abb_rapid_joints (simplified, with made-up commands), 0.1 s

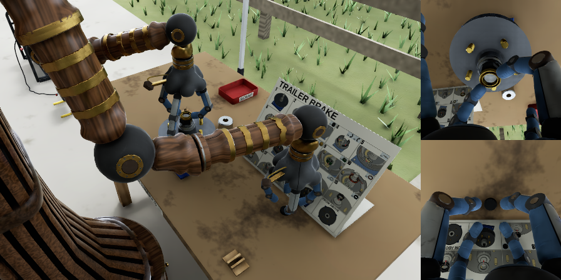R joints 77 15 -65 83 14 -89 -58, 545 -468 64, 0 0 -100, 71 70 0, 53, tips 0 -36 178, 36 0 179, 0 37 178, -37 0 179. L joints -22 6 -22 102 3 -108 -8, 443 -97 182, 0 0 -100, -60 80 0, 33, tips 0 26 163, 132 0 169, 0 -26 163, -131 0 169. Torso joints 640. Base. Camera 22 -794 797, 45 60 -66, 81 -59 0
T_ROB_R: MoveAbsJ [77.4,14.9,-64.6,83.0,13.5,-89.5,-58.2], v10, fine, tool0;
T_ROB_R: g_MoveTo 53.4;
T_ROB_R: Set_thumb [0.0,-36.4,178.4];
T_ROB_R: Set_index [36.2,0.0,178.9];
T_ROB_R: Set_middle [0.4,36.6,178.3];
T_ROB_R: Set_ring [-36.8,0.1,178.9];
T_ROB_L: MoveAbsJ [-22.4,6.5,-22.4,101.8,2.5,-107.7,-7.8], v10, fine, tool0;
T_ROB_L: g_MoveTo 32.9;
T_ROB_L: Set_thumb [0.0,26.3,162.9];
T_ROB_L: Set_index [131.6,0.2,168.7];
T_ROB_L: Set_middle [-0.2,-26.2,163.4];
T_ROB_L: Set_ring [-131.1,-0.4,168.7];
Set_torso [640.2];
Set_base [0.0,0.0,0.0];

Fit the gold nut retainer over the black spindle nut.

T_ROB_R: g_MoveTo 53.5;
T_ROB_R: Set_index [36.3,0.0,178.9];
T_ROB_R: Set_ring [-36.2,0.1,178.9];
T_ROB_L: MoveAbsJ [-22.4,6.5,-22.5,101.4,2.5,-107.3,-7.8], v20, fine, tool0;
T_ROB_L: g_MoveTo 17.6;
T_ROB_L: Set_thumb [0.0,24.1,161.7];
T_ROB_L: Set_index [130.9,0.2,169.0];
T_ROB_L: Set_middle [-0.2,-22.8,161.7];
T_ROB_L: Set_ring [-130.4,-0.4,169.0];
Set_base [0.0,-0.1,0.0];
